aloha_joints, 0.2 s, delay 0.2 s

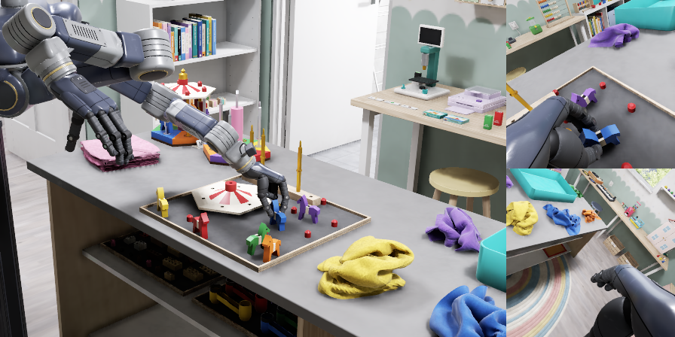R joints 4 106 62 108 -76 -112 -87, 296 -474 385, 1 0 -100, 94 -34 1, 96, tips 15 -12 123, 21 106 124, 4 106 125, -13 107 122, -28 104 102. L joints 18 56 -83 67 20 -61 96, 616 50 46, 17 -30 -94, -88 -48 0, 11, tips 15 -34 124, 24 -60 125, 6 -59 125, -10 -41 57, -22 -41 52. Torso joints 577. Base. Camera 599 -1691 816, -2 94 -35, 100 3 2
[0.318, 0.977, -1.441, 1.168, 0.344, -1.069, 1.670, 0.11, 0.015, -0.034, 0.124, 0.024, -0.060, 0.125, 0.006, -0.059, 0.125, -0.010, -0.041, 0.057, -0.022, -0.041, 0.052, 0.073, 1.851, 1.086, 1.892, -1.335, -1.956, -1.513, 1.00, 0.015, -0.012, 0.123, 0.021, 0.106, 0.124, 0.004, 0.106, 0.125, -0.013, 0.107, 0.122, -0.028, 0.104, 0.102, 0.577, 0.000, 0.000, 0.000]

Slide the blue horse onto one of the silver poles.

[0.318, 0.977, -1.439, 1.167, 0.345, -1.068, 1.667, 0.00, 0.017, -0.051, 0.118, 0.023, -0.052, 0.122, 0.005, -0.050, 0.121, -0.011, -0.044, 0.055, -0.022, -0.042, 0.050, 0.073, 1.850, 1.087, 1.891, -1.334, -1.956, -1.513, 1.00, 0.015, -0.012, 0.123, 0.021, 0.106, 0.124, 0.004, 0.106, 0.125, -0.013, 0.107, 0.122, -0.028, 0.104, 0.102, 0.577, 0.000, 0.000, 0.000]
